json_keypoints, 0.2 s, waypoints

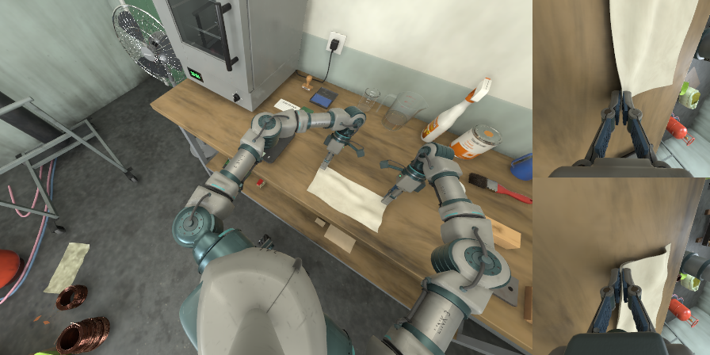R 574 -148 931, -43 -4 -90, -90 -9 43, 3. L 548 121 928, -43 -4 -90, -90 -9 43, 3. Base. Camera 85 43 1589, 34 31 -89, 66 -75 0
{"right": {"points": [625.7, -142.7, 1039.1, 584.4, -146.5, 925.9, 563.8, -148.5, 935.8]}, "left": {"points": [599.7, 125.8, 1036.4, 538.3, 119.9, 932.9, 558.5, 121.9, 923.2]}, "base": [0.0, 0.0, 0.000]}

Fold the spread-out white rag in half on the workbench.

{"right": {"points": [605.9, -144.0, 1064.4, 569.2, -147.9, 949.5, 546.1, -150.1, 959.8]}, "left": {"points": [581.6, 123.5, 1062.6, 524.3, 117.9, 956.9, 542.5, 119.7, 948.8]}}
